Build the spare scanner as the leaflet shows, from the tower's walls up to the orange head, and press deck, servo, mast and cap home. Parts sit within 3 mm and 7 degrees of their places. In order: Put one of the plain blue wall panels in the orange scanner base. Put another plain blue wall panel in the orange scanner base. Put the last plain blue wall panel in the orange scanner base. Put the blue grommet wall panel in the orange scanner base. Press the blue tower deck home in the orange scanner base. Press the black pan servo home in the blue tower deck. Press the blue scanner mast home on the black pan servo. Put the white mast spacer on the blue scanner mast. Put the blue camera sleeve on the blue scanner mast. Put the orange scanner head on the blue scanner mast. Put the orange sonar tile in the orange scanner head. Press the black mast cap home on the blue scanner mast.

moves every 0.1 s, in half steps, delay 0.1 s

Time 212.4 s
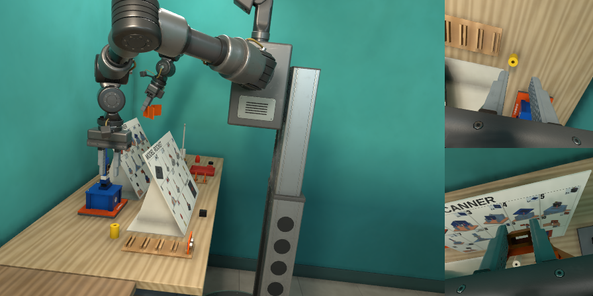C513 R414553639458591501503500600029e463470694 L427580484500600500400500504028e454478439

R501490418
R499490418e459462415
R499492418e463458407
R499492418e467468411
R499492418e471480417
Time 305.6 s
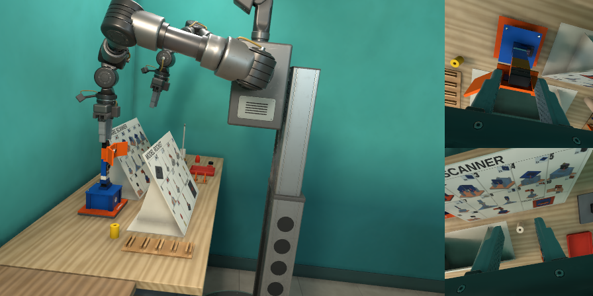C513 R427547633479598500503500600042e462458686 L405568542500600500503500600045e432473493

L517450471
L527464457e518466451
L532472449
L534476445500500500500
L534476445
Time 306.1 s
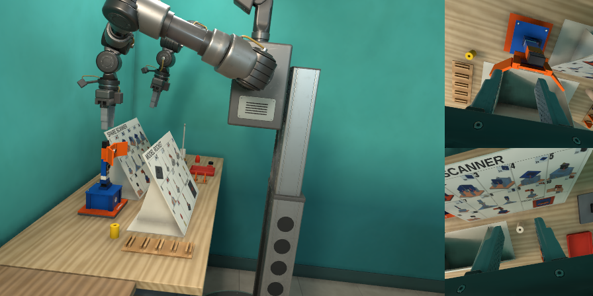C513 R427547633479598500503500600042e462458686 L409556534500600500503500600045e436464483

L534476445
L534476443
L536476443
L536478447
L529482457
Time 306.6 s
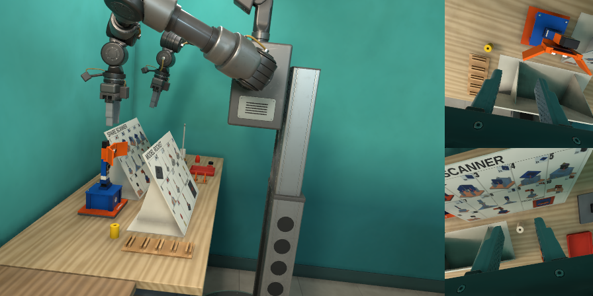C513 R427547633479598500503500600042e462458686 L418549519499600500503500600045e443459466

L521486469
L511492484
hold
L500500500
hold
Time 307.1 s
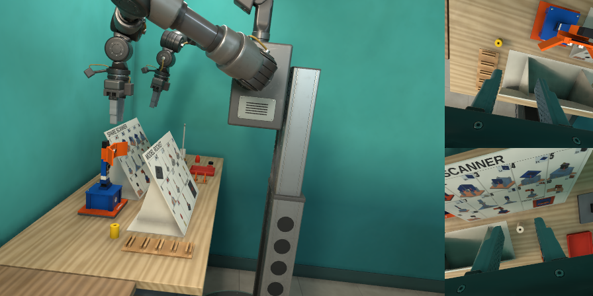C513 R427547633479598500503500600042e462458686 L423546512499600500503500600045e447458459

hold
hold
hold
hold
hold
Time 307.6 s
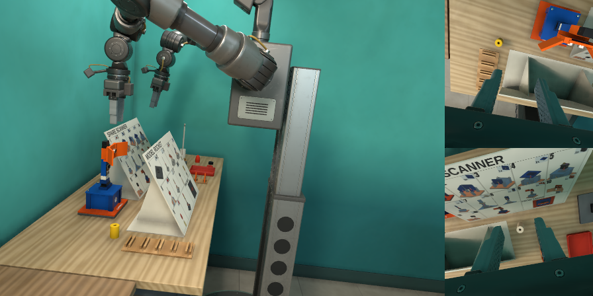C513 R427547633479598500503500600042e462458686 L423546512500600500503500600045e447458459

hold
hold
hold
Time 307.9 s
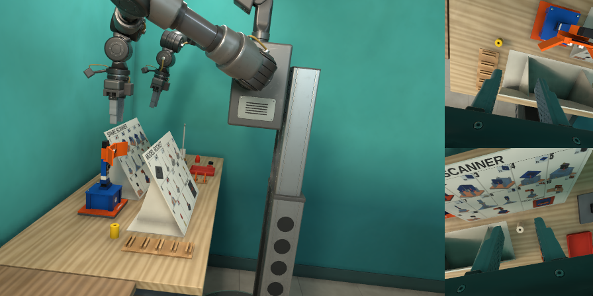C513 R427547633479598500503500600042e462458686 L423546512500600500503500600045e447458459

hold
hold
hold
hold
hold
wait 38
done
